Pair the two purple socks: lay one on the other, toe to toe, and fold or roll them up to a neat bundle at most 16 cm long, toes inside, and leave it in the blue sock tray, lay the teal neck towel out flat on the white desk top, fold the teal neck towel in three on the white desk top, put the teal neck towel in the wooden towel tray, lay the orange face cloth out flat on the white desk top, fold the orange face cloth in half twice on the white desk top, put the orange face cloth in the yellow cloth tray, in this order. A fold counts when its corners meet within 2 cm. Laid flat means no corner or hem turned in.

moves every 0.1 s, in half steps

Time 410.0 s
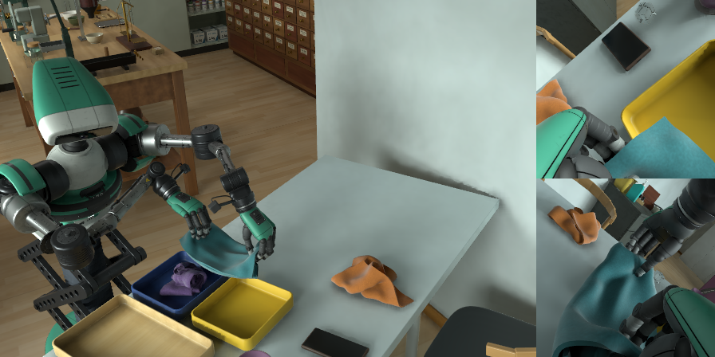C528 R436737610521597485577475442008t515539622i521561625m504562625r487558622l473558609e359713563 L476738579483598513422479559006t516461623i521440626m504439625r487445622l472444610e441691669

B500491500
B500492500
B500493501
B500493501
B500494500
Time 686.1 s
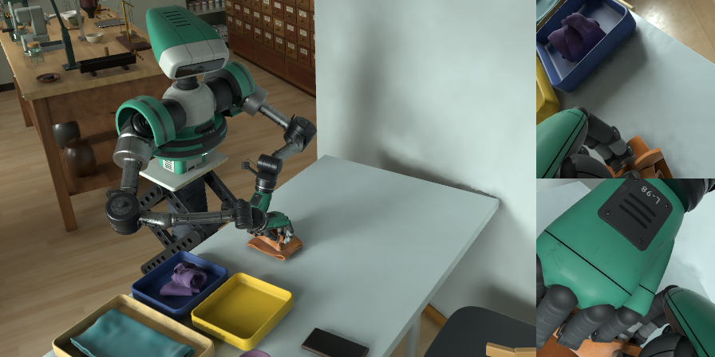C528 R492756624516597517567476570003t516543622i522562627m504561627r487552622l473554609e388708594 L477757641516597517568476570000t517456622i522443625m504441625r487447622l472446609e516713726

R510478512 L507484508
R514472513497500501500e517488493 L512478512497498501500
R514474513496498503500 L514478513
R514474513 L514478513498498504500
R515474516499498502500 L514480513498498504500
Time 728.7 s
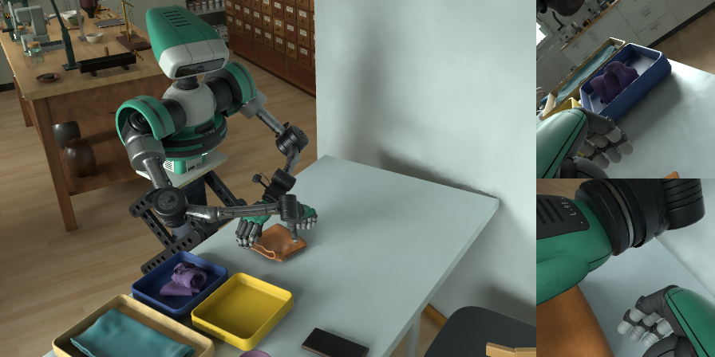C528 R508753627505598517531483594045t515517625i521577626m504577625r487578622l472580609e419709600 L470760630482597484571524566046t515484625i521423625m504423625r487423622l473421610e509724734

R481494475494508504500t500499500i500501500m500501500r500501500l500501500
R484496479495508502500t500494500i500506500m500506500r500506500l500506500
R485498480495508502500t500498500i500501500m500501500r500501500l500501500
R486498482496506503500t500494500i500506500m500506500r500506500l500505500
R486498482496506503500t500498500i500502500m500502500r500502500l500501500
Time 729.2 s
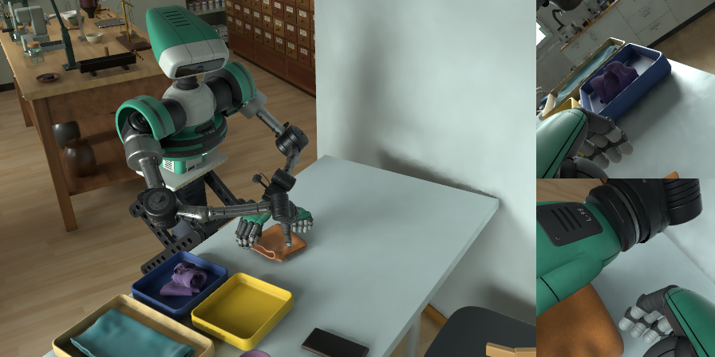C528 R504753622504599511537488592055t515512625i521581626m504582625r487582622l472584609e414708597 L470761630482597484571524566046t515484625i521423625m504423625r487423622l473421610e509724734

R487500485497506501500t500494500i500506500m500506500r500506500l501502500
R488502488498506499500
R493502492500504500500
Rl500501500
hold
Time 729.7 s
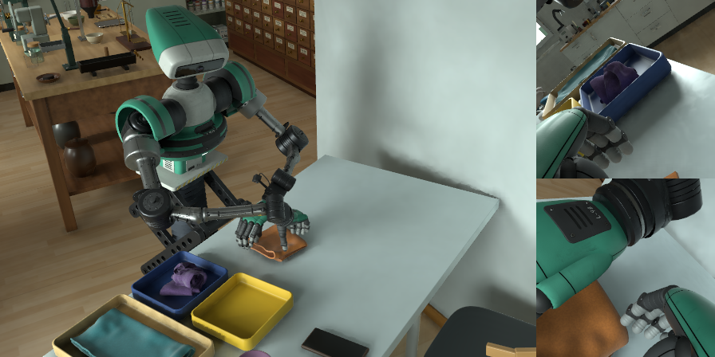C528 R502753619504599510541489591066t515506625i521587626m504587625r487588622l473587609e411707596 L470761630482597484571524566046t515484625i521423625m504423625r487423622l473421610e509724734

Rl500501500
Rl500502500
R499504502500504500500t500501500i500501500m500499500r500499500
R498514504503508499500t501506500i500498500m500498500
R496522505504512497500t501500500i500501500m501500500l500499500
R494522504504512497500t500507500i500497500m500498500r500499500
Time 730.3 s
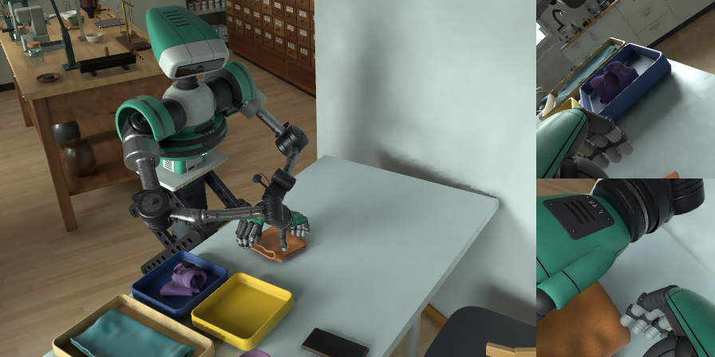C528 R502755620505599511545487588062t515509625i521587626m504586625r487587622l473589609e409709596 L470761630482597484571524566046t515484625i521423625m504423625r487423622l473421610e509724734

R496520503504512497500t500499500i500499500m500499500r500499500 Lt499500499
R498518504504510497500t500503500i500499500
R498518504t500498500i500499500m500499500r500499500l499499500
R497516501503504499500r500499500
R498516499t500501500i500501500l500499500
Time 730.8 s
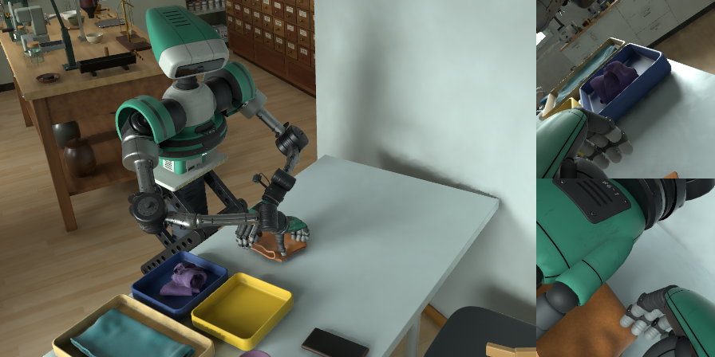C528 R501760620508599513551485585060t515510625i521585626m504585625r487586622l472587609e405711597 L470761630482597484571524566046t514484624i521423625m504423625r487423622l473421610e509724734

R498514499503502499500t500506500i500499500m500499500r500499500 Lt500500501
R498510499501502498500t500501500i500501500r500497500l500498500
R500508500t500498500i500499500r500499500l499500500
R501508498l500501500 Lt501500500
R500508500r500501500l500501500
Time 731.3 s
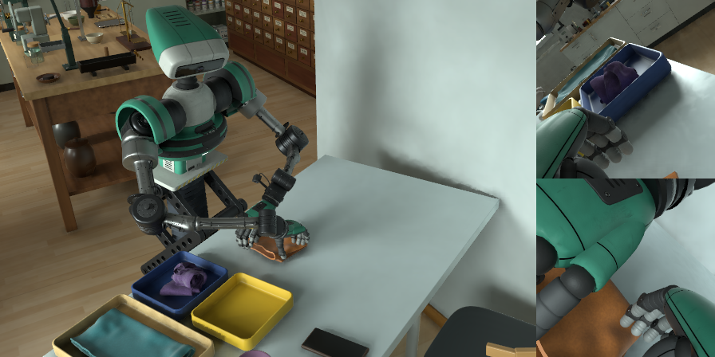C528 R501763620509599514552483584059t515510625i521585626m504584625r487584622l472587609e405713598 L470761630482597484571524566046t515484625i521423625m504423625r487423622l473421610e509724734

R500506500
R500504500
R502504501
R499504502
hold
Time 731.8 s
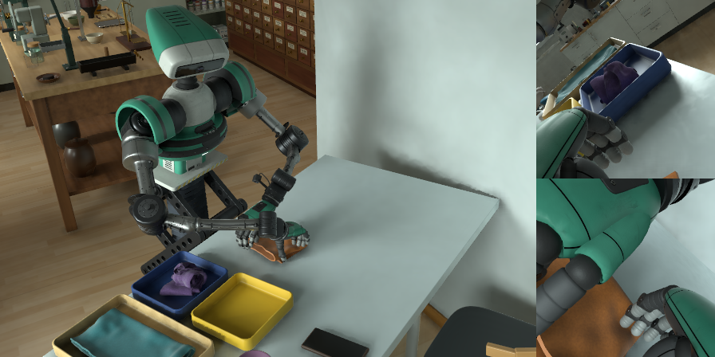C528 R501764620509599514552483584060t515509625i521585626m504584625r487585622l473587609e405713598 L470761630482597484571524566046t515484624i521423625m504423625r487423622l473421610e509724734

hold
hold
R502500501t500498499i500501499m500502500r500501500l500501500
Rt500497499i500502499m500503500r500502500l500502500
R501500503m500503500
R501500503t500497500i500502500m500504500r500502500l500502500
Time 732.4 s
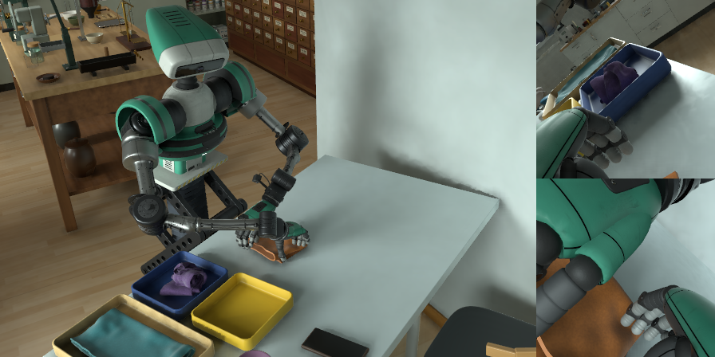C528 R501764620509599514552483584064t515507624i521586625m504586625r487586622l472589609e405713598 L470761630482597484571524566046t515484624i521423625m504423625r487423622l473421610e509724734

Rt500497500
hold
Rr500501500
Rt500498500i500501500m500502500r500502500l500501500
R501500503
R503500504t500497500i500502500m500503500r500502500l500502499
Rt500498500
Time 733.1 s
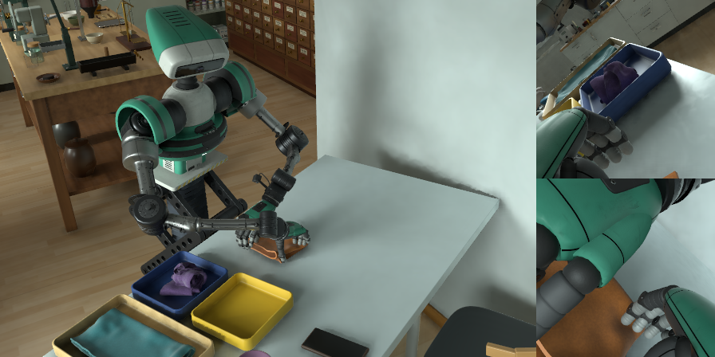C528 R502764621509599514552483584070t515504624i521588625m504589625r487589622l473591609e405713598 L470761630482597484571524566046t515484624i521423625m504423625r487423622l473421610e509724734

Rt500497501m500504501r500502500l500502499
R501500503r500501500l500501500
Ri500502500m500503500r500502500
R503500504
R503500504499500502500t501498500i500502501m500503500r500502500l500501500
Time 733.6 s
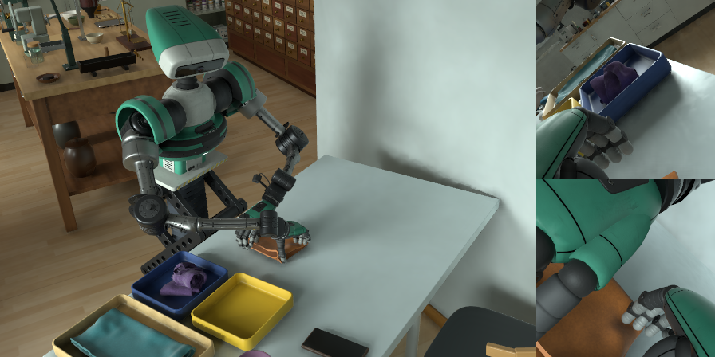C528 R502764621509599514552483584075t515501625i521590625m504592625r487592622l473592608e406713598 L470761630482597484571524566046t515484624i521423625m504423625r487423622l473421610e509724734

Ri500502500 Lt500500501
R501500503t500498500i500498500m500501500r500499500l500501500
Rt500505500i500495500m500498500r500493500l500495501
Rt500513500i500491500m500495499
Rt501519500i499490500m500494500
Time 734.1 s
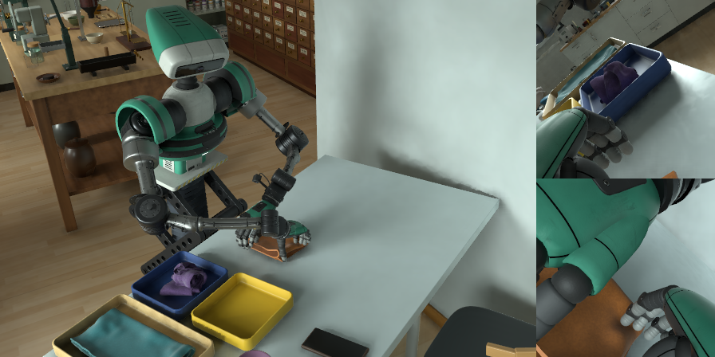C528 R502764622508599514552484584065t515507625i521585625m504590625r487586622l473587609e406713599 L470761630482597484571524566046t515484625i521423625m504423625r487423622l473421610e509724734

Rt500513500m500494500r500497500l500497500 Lt500500499
Rt500506499i500494500m500494500r500494500l500494500
Rt500502499i500494500m500493500r500490500l500491500
Ri500494500m500493500r500490500l500491500
Rm500494500r500493500
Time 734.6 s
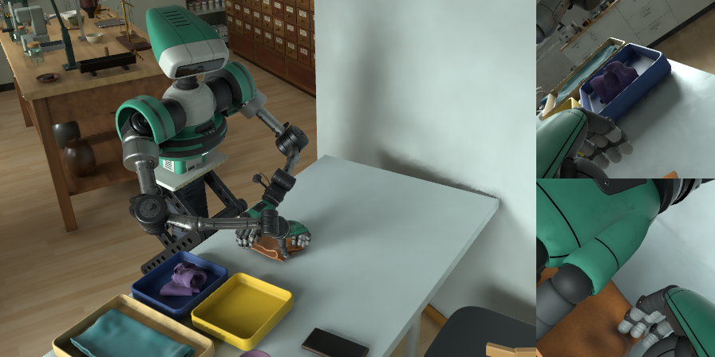C528 R502764622508599514552484584046t516518624i521576625m504581625r487576622l473577609e406713599 L470761630482597484571524566046t515484624i521423625m504423625r487423622l473421610e509724734

Ri500496500m500495500r500495500l500495500
Ri500496500r500496500
Rm500497500r500496500l499496500 Lt501500500
Rm500497500r500497500
Rt499501500i500498500l500497500
Ri500498500m500498500r500498500
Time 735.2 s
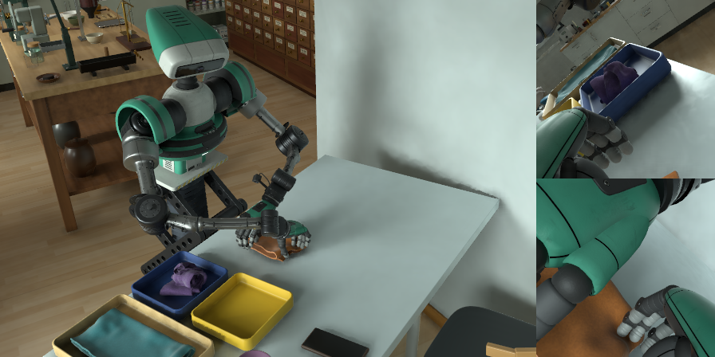C528 R502764622508599514552484584041t515518624i521573626m504576625r487569622l472571609e406713599 L470761630482597484571524566046t515484624i521423625m504423625r487423622l473421610e509724734

Rl500498500
Ri500498500m500498500r500498500
hold
Rl500499500
Lt499500500
Rt500496500i500504500m500504500r500506501l500505501
Rt500488501i500514501m500513501r500514501l500515501
Rt500483500i500521500m500518500r500521501l500524498
Rt500485500i500520499m500517500l500518497
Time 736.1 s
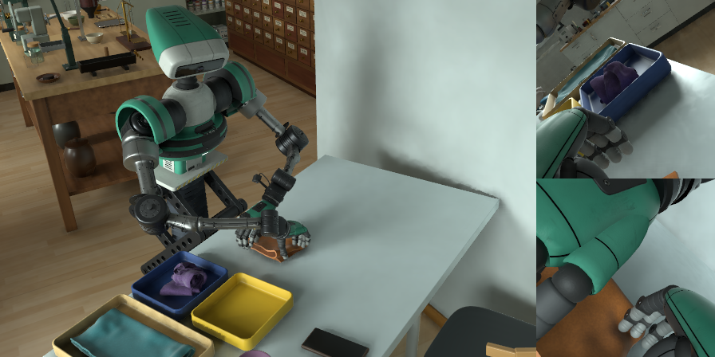C528 R502764622508599514552484584054t515512625i521579626m504582626r487576623l472579611e406713598 L470761630482597484571524566045t515483624i521423625m504423625r487423622l473421610e509724734

Rt500490500i500515498m500512499r500514499l501509497
Rt501493500i500509498m500508499l500504498
R500498500t500498500i500502500m500505499r500505499l500503499
Ri500498501m500502500r500501499l500501500
Rt500507500i500494501m500497500r500496500l500497502 Lt501500500
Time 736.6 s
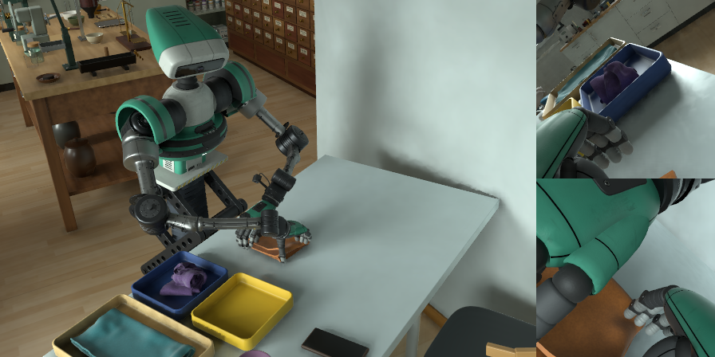C528 R502764622508599514552484584084t515499625i521597625m504598625r487594622l472595607e406713598 L470761630482597484571524566046t515484624i521423625m504423625r487423622l473421610e509724734

Rt500514501i500491501m500494501
Rt501519501i500489501m500493501r500497500
Rt501513500i500492500m500494500r500497500l500497501
Rt500504500m500495500r500496500l500497500 Lt500500501
Rt500499499i500497499m500495500r500493500l500495500
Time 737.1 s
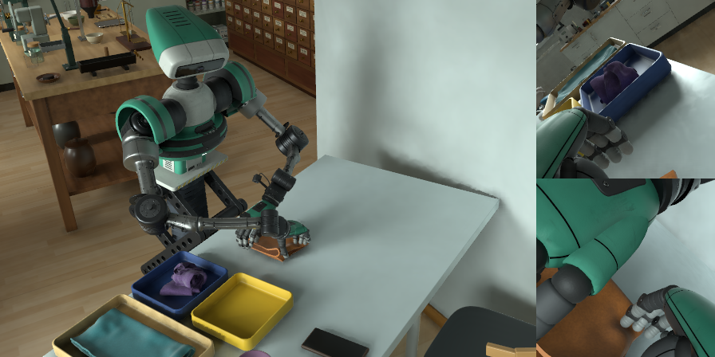C528 R502764622508599514552484584056t516516625i521585626m504590625r487588622l473588610e406713598 L470761630482597484571524566046t515484624i521423625m504423625r487423622l473421610e509724734

Rt500499499i500496499m500494500r500491500l499494500
Rt500499499i500497500l499496499
Ri500498500m500495500r500495500l499497498
Ri500498500m500496500r500496500l500498499 Lt501501499
Rl500498500
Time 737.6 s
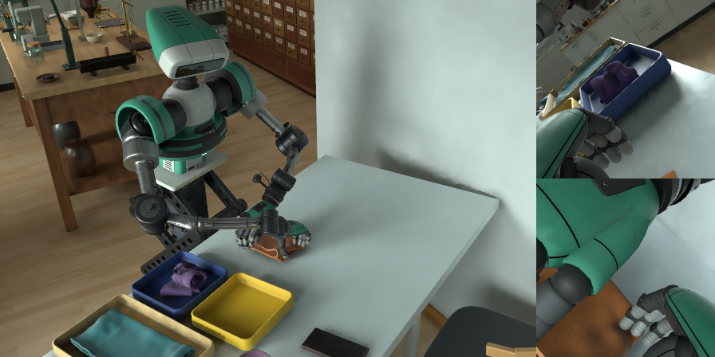C528 R502764622508599514552484584053t516514624i521582625m504583625r487578622l473580609e406713598 L470761630482597484571524566045t515483625i521423625m504423625r487423622l473421610e509724734

Rl500498500
Rm500498500r500498500
Rr500499500
R500498500t500499500m500499500r500502500l500502500
R500494500498500499500t499497500i500502500m500502500r500506500l500506500 Lt499500500
R500488500t499495500i500503500m500503500r500509500
R498486499m500503500l500507500
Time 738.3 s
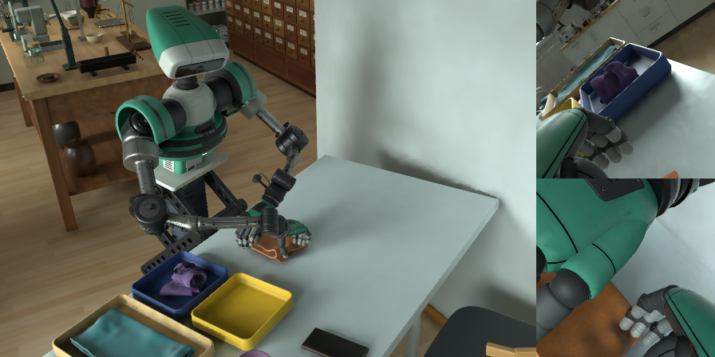C528 R502763622508599513552484584056t515512624i521582625m504583625r487581622l473583609e406713598 L470761630482597484571524566046t515484624i521423625m504423625r487423622l473421610e509724734

R500486500i500502500l500504500e500490491
R501484498t500499500
R500482496499498502500
R498478495497496501500
R496476494496494503500
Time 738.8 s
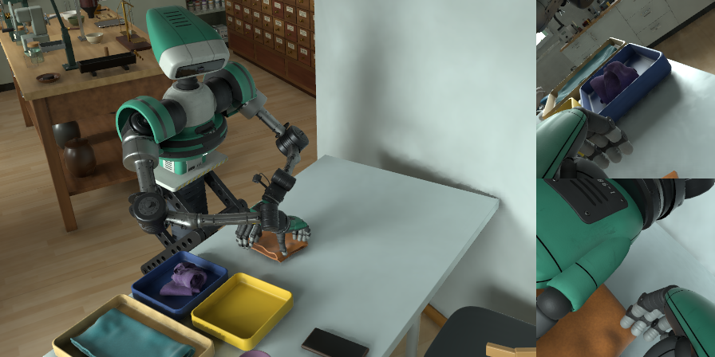C528 R502759621508599512551485585060t515509624i521584625m504584625r487585622l473587609e406711596 L470761630482597484571524566046t515484624i521423625m504423625r487423622l473421610e509725734

R496472494496492503500
R495470491494490504500 Lt500500501
R493472492494488504500
R496480494
hold
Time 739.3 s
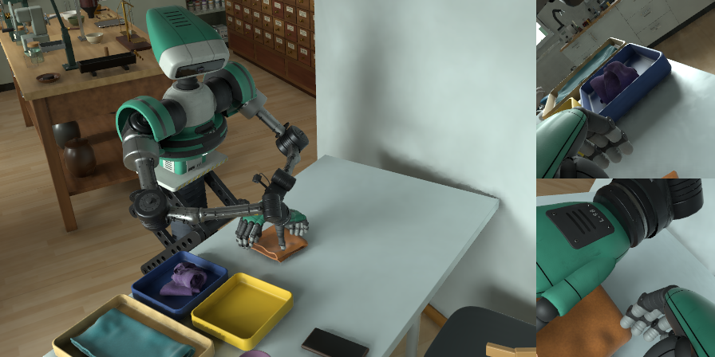C528 R501753619505600509545490589060t515509624i521584625m504584625r487585622l473587609e408707595 L470761630482597484571524566046t515484625i521423625m504423625r487423622l473421610e509725734

R500498500
hold
Lt500500499
hold
R498498499
R497498496 L500496500
R495496496501502498500t500501500m500499500r500499500 L500494500498500499500
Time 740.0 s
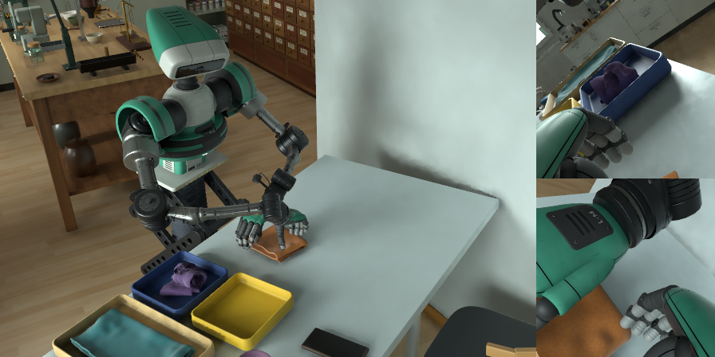C528 R501752618504600509545490589060t515509624i521584625m504584625r487585622l473587609e408707595 L470760630482597484571524566046t515484624i521423625m504423625r487423622l473421610e509725734

R495494493 L500492500
R493492492503502499500i500499500l500499500 L500492500
R493492492 L500490500
R491492491503502499500t500501500l499500500 L502488501
R488488488503502499500m500499500r500499500l500499500 L504486502
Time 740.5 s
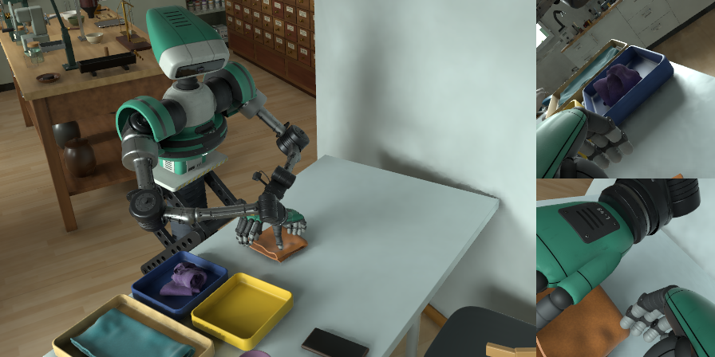C528 R499751616506599511546488588058t515510624i521583625m504584625r487584622l473586609e406707594 L470758630483597483571524566046t515484624i521423625m504423625r487423622l473421610e510724734

R484484483504504497500i500499500l499500500 L506480505503500499500
R478482481504504497500t500503500i500498500r500498500l500498500 L511474510504498497500
R469480476505506498500t501508500i500496500m500498500r500497500l500498500 L516468517505498494500
R466480474505508498500t500502500i500499500m500499500 L520468523505498494500
R464482474505508498500t500507500i500496500m500497500l500498500 L523468527505498494500
